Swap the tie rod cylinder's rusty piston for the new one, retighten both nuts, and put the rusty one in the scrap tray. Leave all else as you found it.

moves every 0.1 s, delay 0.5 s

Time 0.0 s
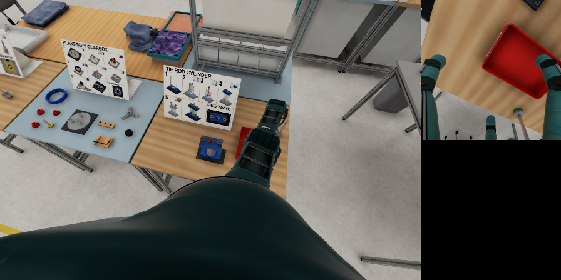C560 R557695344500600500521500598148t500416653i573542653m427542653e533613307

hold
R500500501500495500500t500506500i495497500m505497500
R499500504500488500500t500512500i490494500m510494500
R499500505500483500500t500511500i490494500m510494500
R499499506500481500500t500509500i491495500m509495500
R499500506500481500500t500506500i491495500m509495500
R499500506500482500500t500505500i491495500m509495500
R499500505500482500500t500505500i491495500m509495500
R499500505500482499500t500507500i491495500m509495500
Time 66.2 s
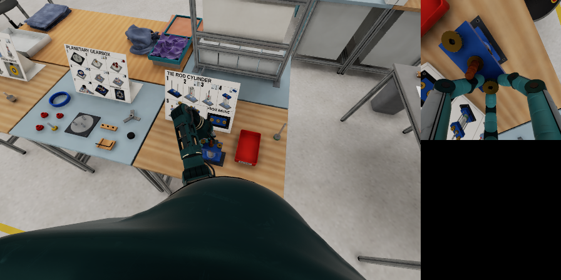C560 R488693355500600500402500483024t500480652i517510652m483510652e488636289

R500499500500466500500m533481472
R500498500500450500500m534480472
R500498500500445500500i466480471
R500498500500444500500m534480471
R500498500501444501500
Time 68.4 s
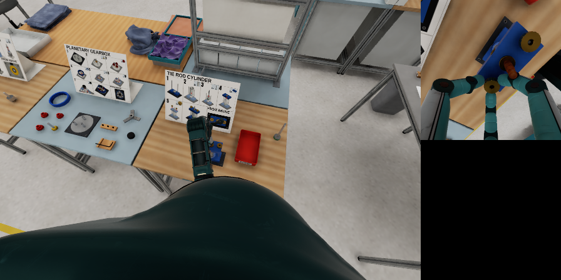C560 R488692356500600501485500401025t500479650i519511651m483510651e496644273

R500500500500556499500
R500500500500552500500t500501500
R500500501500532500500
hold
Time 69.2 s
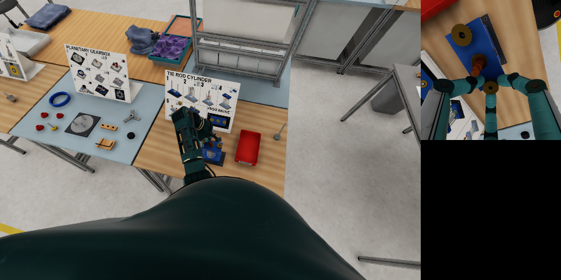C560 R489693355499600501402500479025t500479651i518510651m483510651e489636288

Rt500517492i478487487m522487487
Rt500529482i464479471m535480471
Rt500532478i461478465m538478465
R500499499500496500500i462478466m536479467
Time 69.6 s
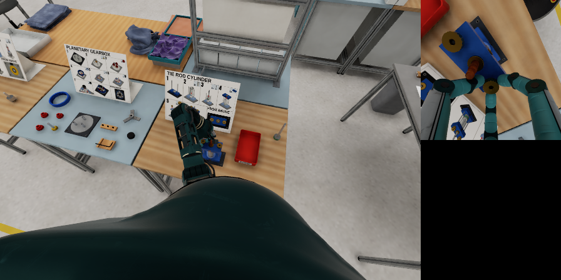C560 R488693356500600500401500483025t500479651i518511651m483510651e488636289

R501499498500477500500m535480468
R501499498500456500500t500531479
R500498498500446500500m535480469
R501498498501443500500
R501498499501443501500
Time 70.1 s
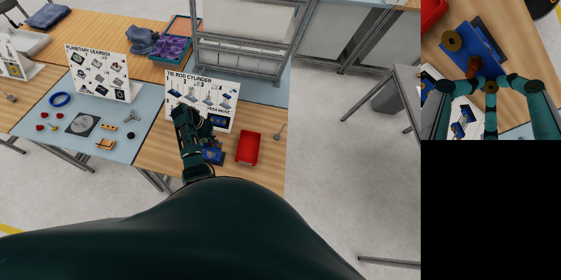C560 R488693356500600500402500483019t500482650i516509650m486508649e489636288

R501497499501448500500
R502497500502467500500
hold
hold
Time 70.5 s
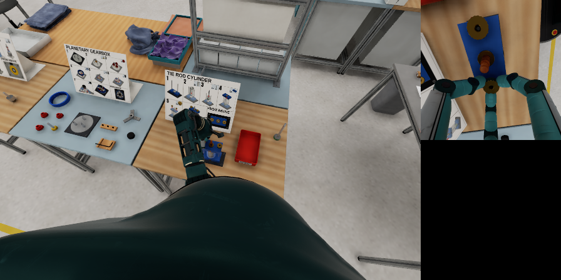C560 R488693356500600499424499435019t500482650i516509650m486508649e491640281

hold
Rt500517491i478487486m520489487
Rt500499500i499500500m501500500
R501498500500512500500i501500500m499500500
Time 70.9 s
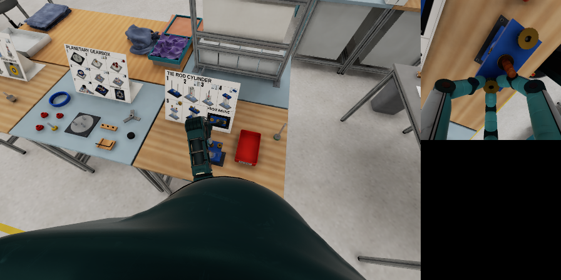C560 R488693355500600499483499401019t500482650i516510650m486508649e496644273

R501499500500534500500
R501500500500550500500
R500501501500555500500
R500502501500556500500
R500502500500555499500m503498499
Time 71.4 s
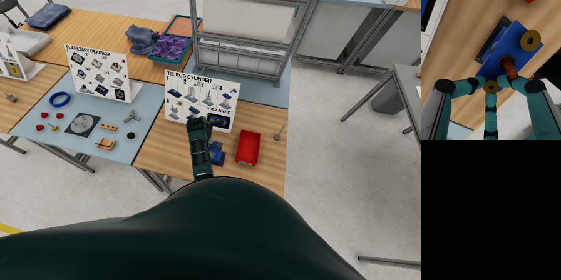C560 R488693356500600500483500402022t500480650i517510651m485509651e496644274

R501501500500543499500
R501500500499521500500t500502499m504498498
hold
R501500500500500500500i499499500m505497498
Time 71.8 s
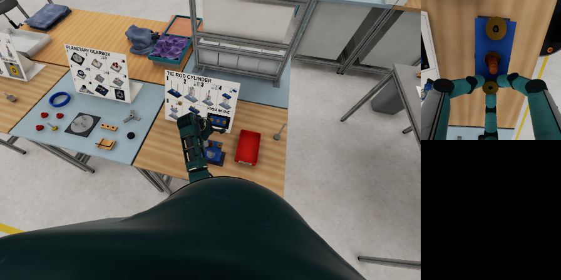C560 R489693356499600500422499438023t500480650i518510651m483510651e491640282

Rt500502499
hold
Rt500508497i486492493m513492493
Rt500521489i471483480m528484480
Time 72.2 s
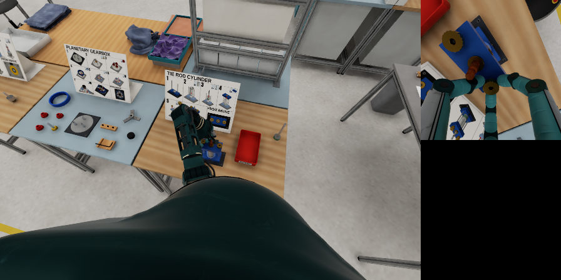C560 R489693355499600500401500483023t500480650i518510651m484509650e489636289

Rt500531480i461478465m538478465
Ri463479467
R500500500500488500500m537479466
R500499500500466500500m537479467
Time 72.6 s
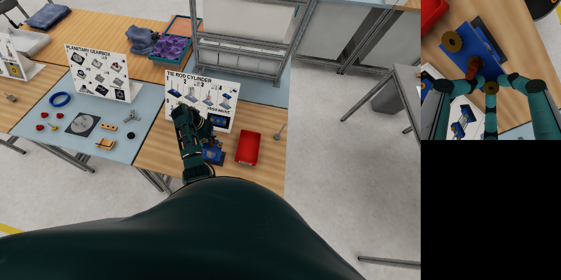C560 R489693356500600500401500483023t500480650i518510651m484509650e489636289

R500499499500450500500
R500499499500445500500
R500499499500444500500
R500498499500444501500
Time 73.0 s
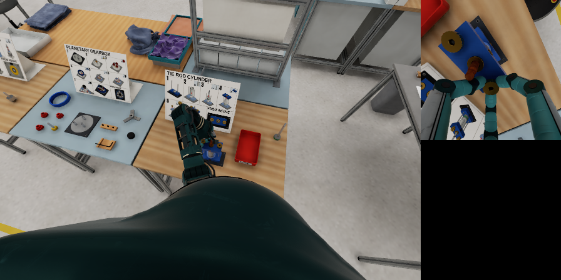C560 R489693355500600500402500481018t500483649i515509650m485508650e489637288

R501498500501456501500
R501498500502478500500
hold
hold
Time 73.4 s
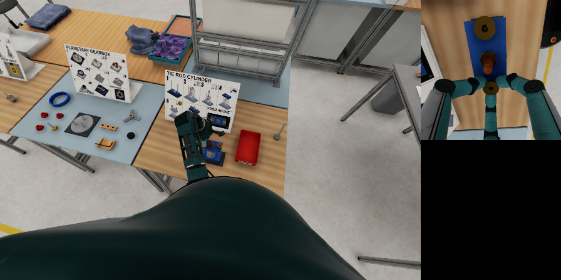C560 R488693355500600499439499420018t500483649i515509650m485508650e493643277

Rt500523487i471483478m530483477
Rt500508496i489494494m511493494
R500498500500504501500t500499500i500500501m500500501
R500499500499523501500i501500500m500500499
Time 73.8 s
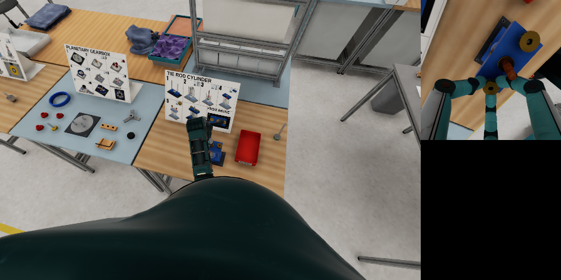C560 R488693356500600500485500401018t500483649i515509650m485508650e496644273

R500500500499544500500m501500499
R500501500500554499500i499499499
R500500500500556499500
R500500500500556500500t500502499i498499499
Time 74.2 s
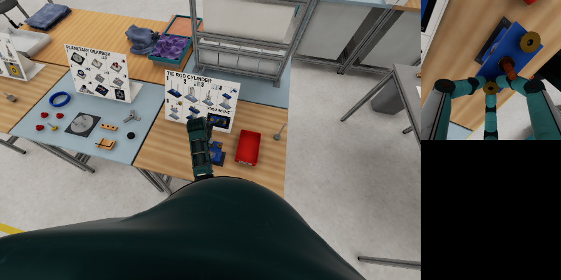C560 R489693356500600500483500401021t500481650i516509651m484509651e496644273

R500500500500552500500m503498499
R500500500500532499500
Rt500503499i498499499m504498499
R500500500500502500500i497498499
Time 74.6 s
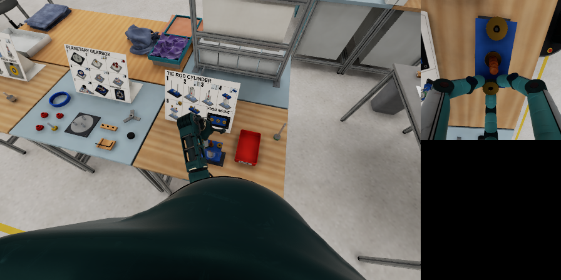C560 R489693355500600500429499430023t500480650i517510651m483510650e493642278

hold
Rm504497498
Rt500502500i495497498m506497498
Rt500515493i479488487m522487487
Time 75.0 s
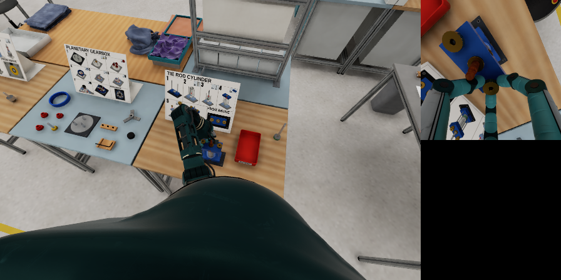C560 R489693355500600500402500483023t500480650i517510651m483510650e488636288

Rt500527484i465480472m535480472
Rt500531480i462478466m538478466
R501500500500496500500
R500499500500477500500i463479467
R500499500500456500500t500529480
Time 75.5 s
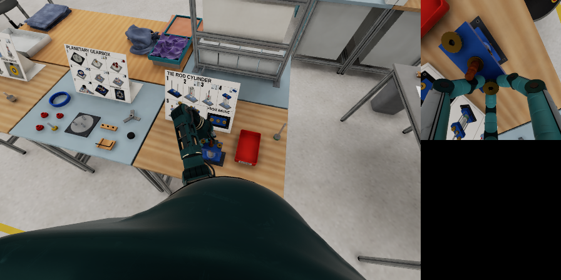C560 R489693355500600500401500483022t500481650i517510651m484509651e488636289

R500499500500446500500
R500498500500444500500
R500498500500444500500
R501498500501448500500
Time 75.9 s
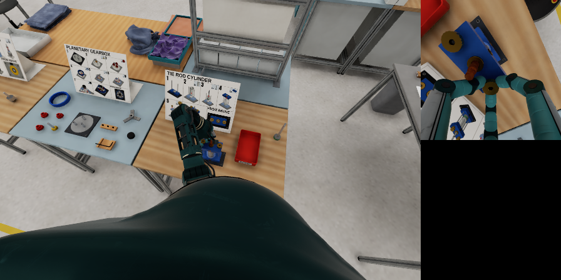C560 R489693355500600500402500481018t500482650i515509650m485509650e489636288

R501498500501468501500
R501498500501489500500
hold
hold
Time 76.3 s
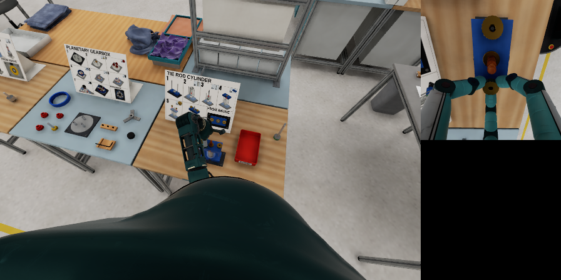C560 R488693356500600499449499414018t500482649i515509650m485508650e494643276

R500498500500500501500t500516492i479488487m521488487
Rt500499500i499500500m501500500
R500498500500512500500i501500500m499500500
R500499500500534500500
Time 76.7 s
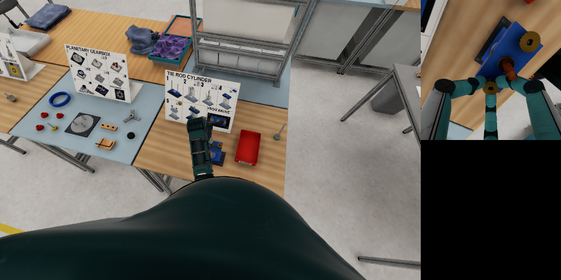C560 R489693356500600500485500401018t500483649i515509650m485509650e496644273

R500501500499550500500
R500501500499555500500
R500501500500556499500i498499499m502499499
R500501500500556499500t500502499m503498499
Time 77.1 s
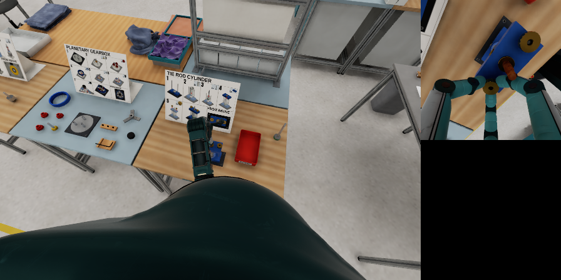C560 R488693356499600500483500401021t500481650i516509651m484509651e496644274

R500500500500544499500
R500500500500521500500t500502499i498499499
R501500500499505500500i497498499
Rm504498498
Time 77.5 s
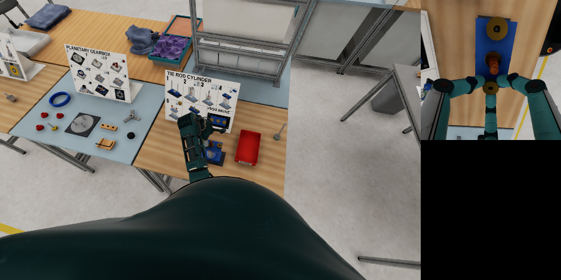C560 R489693356499600500429499430023t500480650i517510651m483510651e492641279

Rt500503499
Rt500508498i487492494m514492493
Rt500518491i475485483m526485482
R500500500500488500500t500521489i472484480m529483479
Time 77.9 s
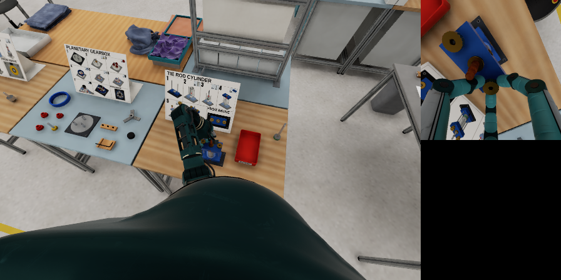C560 R489693355500600501401500483023t500480650i517510650m483510651e489636288

R500500500500465500500t500523486i469482476m532481475
R500499500500450501500t500525484i467481473m533481473
R500499500501445501500t500527483i465480471m535480471
R500499500501444500500t500529481i463479467m537479467
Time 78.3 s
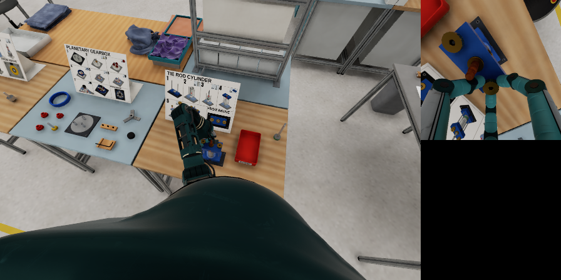C560 R489693355500600500401500483022t500481650i516509650m483510651e489636289

R500498500501444500500
R500498500501457500500
R500498501501479501500
hold
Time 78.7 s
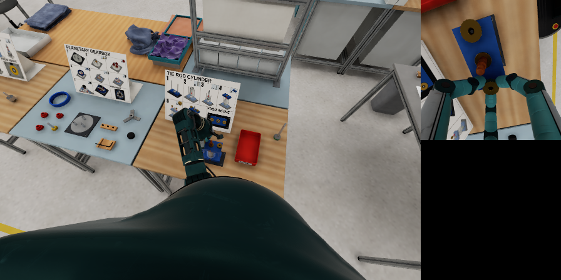C560 R489693356499600499424499435019t500482649i515509650m485509650e492641279

hold
Rt500522486i471483477m530483477
Rt500508496i489493494m511493494
R500498500500504500500t500499500i500500501m500500501
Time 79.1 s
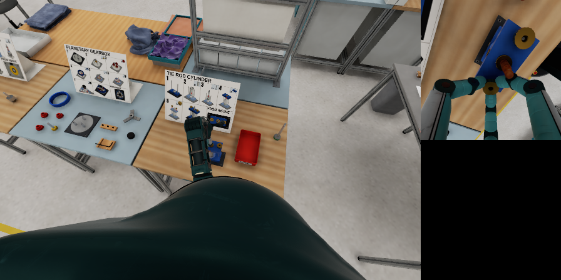C560 R488693355501600499481499402018t500482649i515509650m485509650e496644274

R500498500500523500500i501500500m499500500
R500500500500544500500i499500499m501500499
R500501500500554500500
R500500500500556500500
R499500500499556499500
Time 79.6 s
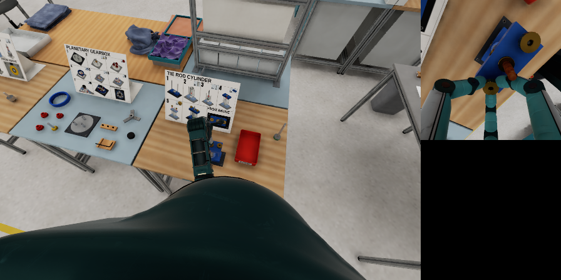C560 R488693356500600500485500401020t500482649i516509650m484509650e496644274

R500500500499552499500t500502499i498499499m503498499
R500500500500532499500
R500500500500512500500i497498499
Rt500502499m504498498
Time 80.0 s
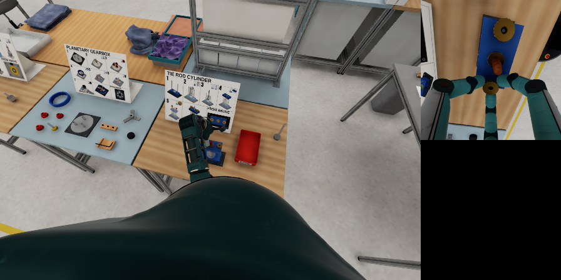C560 R489693356499600500429499430023t500480650i517510650m483510651e491641280

Rt500503499
Rt500501501i495497499m506497498
Rt500514494i479488487m522487487
Rt500526484i466480472m535480472
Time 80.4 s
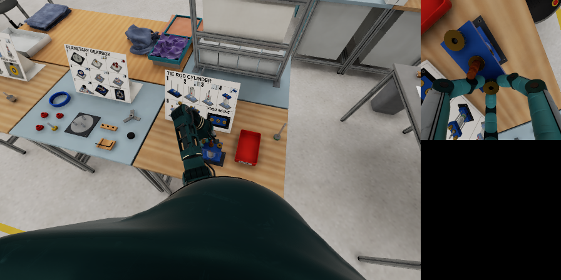C560 R489693355500600500402500481023t500480650i517510650m483510651e489636288

Rt500530479i462478465m538478465
R501500500500496500500i463479466m537478466
R500499500500477500500t500529481i463479467
R500499500500456500500
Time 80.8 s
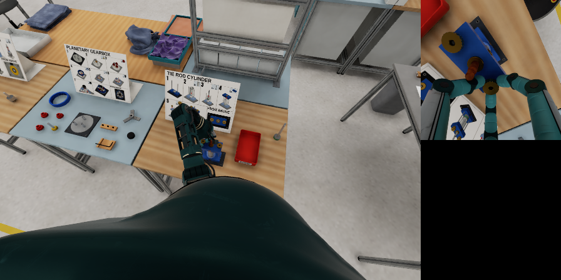C560 R489693355500600500401500483022t500480650i516510651m483510651e488636289

R500499500500446500500m537479467
R500498500501445500500
R500498500501444500500
R500498500501448500500
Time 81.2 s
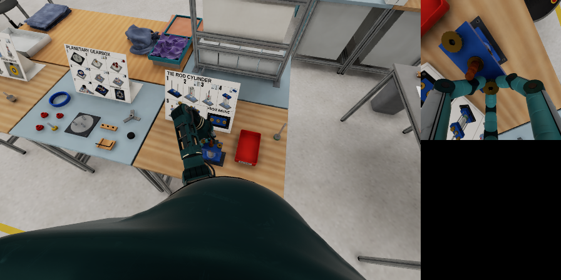C560 R489693355500600500403499477018t500483649i515509650m485509650e489637286

R500497500501468500500
R500497500501488500500
hold
hold
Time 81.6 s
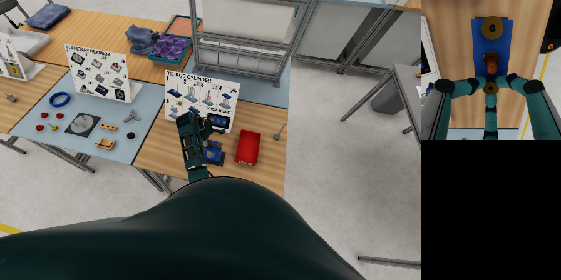C560 R488693356500600499448499414018t500483649i515509650m485509650e494643276

Rt500522487i470483477m530483477
Rt500508496i489493494m511493494
R500498500500504500500t500499500i500500501m500500501
R500499500500523500500i500500499m500500499
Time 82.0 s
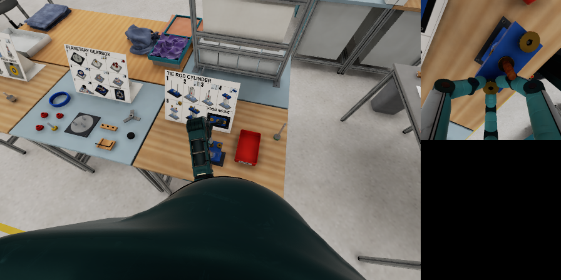C560 R488693355500600500486500401018t500483649i515509650m485509650e496644273

R500500500499544500500i499500499m501500499
R500501500500554500500
R500501500500556500500t500502499
R500501500500556500500t500502499m502499499
R500501500499552499500i497498499m503498499
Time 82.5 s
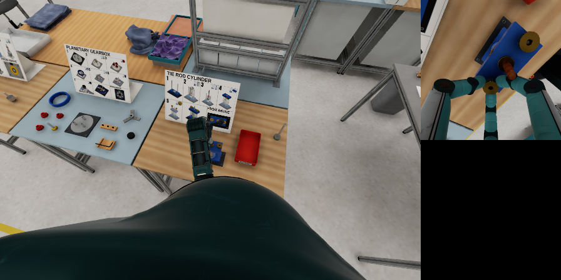C560 R488693356500600500479500402022t500481650i517510651m483510651e495644274

R500500500499533499500t500503499
Ri496498499
R500500500499502500500m503498499
Rt500503499i495497498
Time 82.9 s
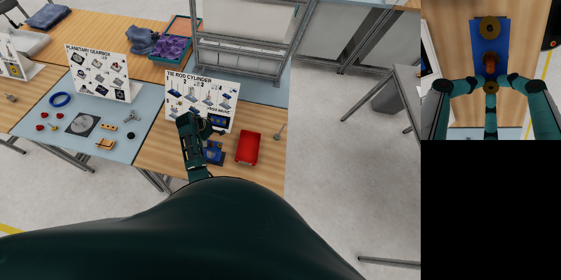C560 R489693356499600500422499438023t500480650i517510651m483510651e491641281

Rm504498499
Rt500501501i493496498m506497498
R500501500t500514494i478487487m522487487
Rt500526484i464479471m535480471
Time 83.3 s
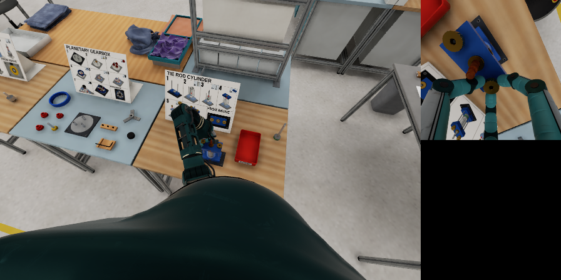C560 R489693356500600501402500483023t500481649i518510651m484509651e488636288

Rt500530479i461477464m538478465
R501500500500496500500i462478465
R500500500500477500500
R500500499500456500500t500528481
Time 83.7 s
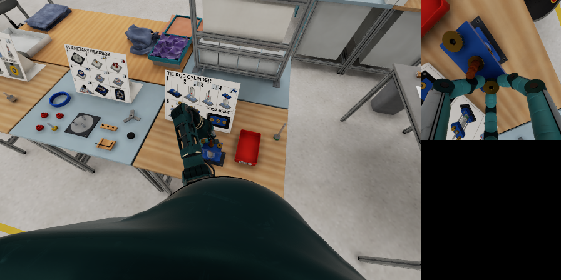C560 R489693356500600500401500483021t500481650i516510651m485509651e488636289

R500499499500446500500m537479466
R500499499500445500500
R500499499501445500500
R501499500501448501500
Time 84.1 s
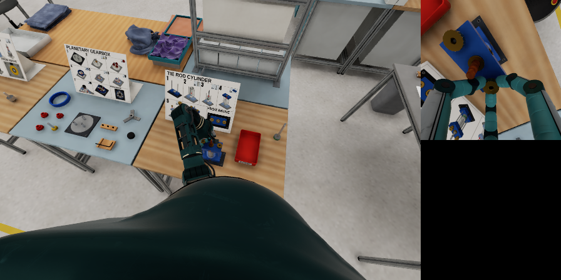C560 R489693355500600500405500469018t500483649i516509650m486508650e489637286

R501498500501467501500
R501498500501488500500
hold
hold
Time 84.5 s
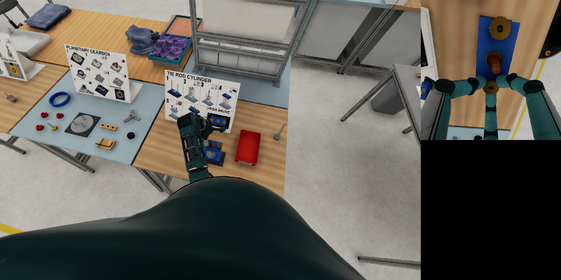C560 R488693356500600499448499414018t500483649i515509650m486508650e493642278

Rt500522487i470482477m530482477
Rt500508496i488493494m511493494
R501499500500504500500t500499500i500500501m500500501
R500499500500523500500i501500500m499500500
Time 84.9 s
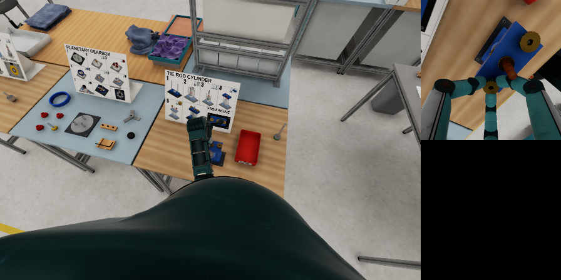C560 R489693356500600500486500401018t500483649i515509650m485508650e496644273

R500500500500544500500
R500501500500554500500
R500501500500556500500m502499499
R500501500500556500500i498499499
R500501500500552500500t500502499m503498499
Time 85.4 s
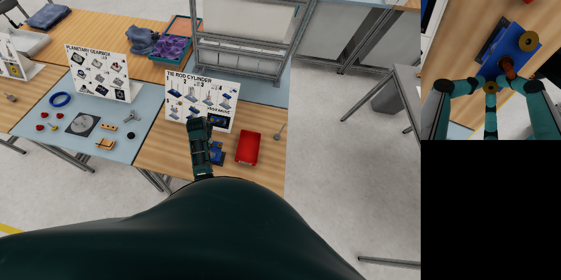C560 R489693356500600500479500402022t500481650i517510652m484509651e496644274

R500501500499532499500
R501500500499512499500m504498498
R501500500t500502499i498499499
Ri497498499
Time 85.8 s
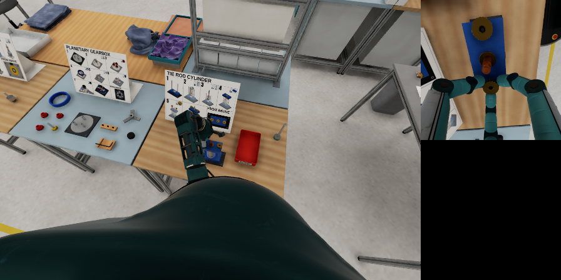C560 R489693355499600500410499455023t500480650i517510651m483510651e490639284

Rt500500501i494497498m506497498
Rt500511495i481489489m519489489
Rt500520489i471483479m529483479
Rt500525485i466480473m534480472
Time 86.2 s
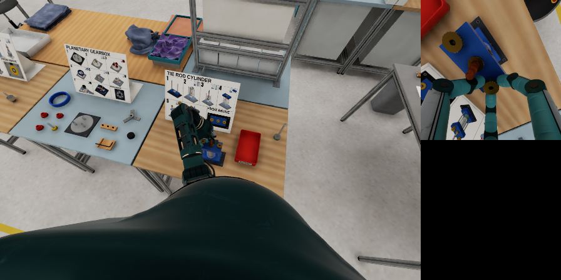C560 R489693355500600500401500483023t500481649i517510651m483510651e488636289

R501500500500496500500t500527483i464479469m537479468
R500500500500477501500t500528481i463478466m538478466
R500500500500456501500
R500499500500446500500
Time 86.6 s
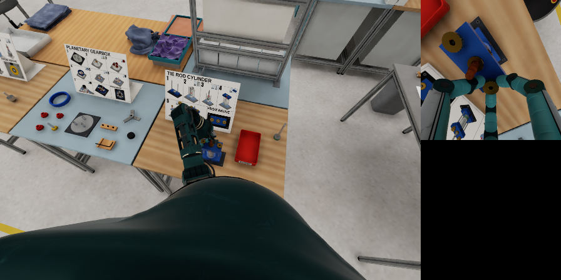C560 R489693355500600500401500483020t500482649i515509650m485509650e489636289

R500499500501444500500t500528482
R500499500501444500500
R500498500501448500500
R501498500501468500500
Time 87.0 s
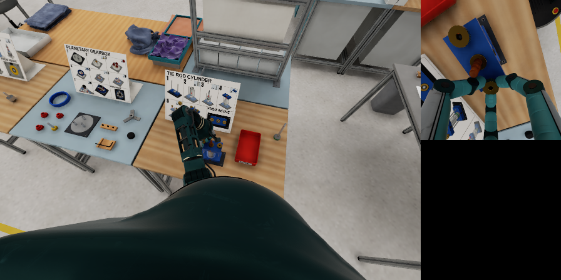C560 R489693355499600499413499452018t500482649i515509650m485509650e490639283

R501498500501489501500
hold
hold
Rt500522487i470483477m530482477
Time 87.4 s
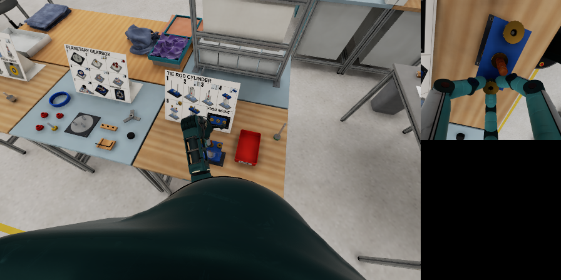C560 R488693356501600499475499403018t500482649i515509650m485509650e495644274

Rt500508496i489493494m511493494
Rt500499500i500500501m500500501
Rt500499500i501500500m499500500
Rt500499500i501501500m499500500
R500500500t500499500m499500499
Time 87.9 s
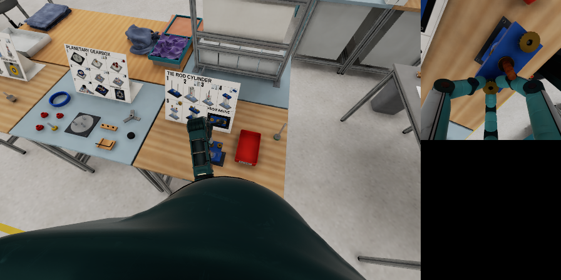C560 R489693355500600500485500401018t500482649i515509650m485509650e496644273

Ri501500499
hold
Rm501500499
Rt500502500
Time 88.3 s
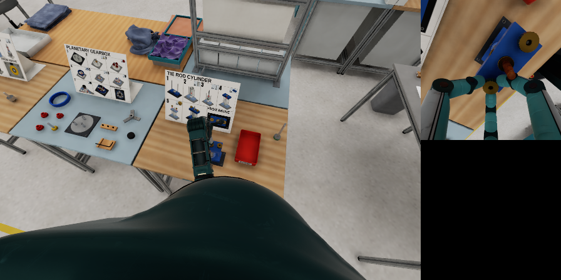C560 R489692356500600500485500401024t500480649i517510651m482510651e496644273

R500500500500503500500t500502499
R500501500500522500500
R499501499499544500500
R499501500499554500500
R500501501500556500500
R500501500500556499500
R500501500500552499500
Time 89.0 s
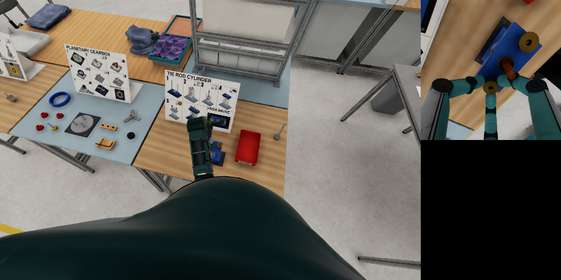C560 R489693356500600500479500402024t500480649i518510650m482510650e495644274

R500500501500532499500t500502499
R500499500500511500500
hold
R500500500500500500500
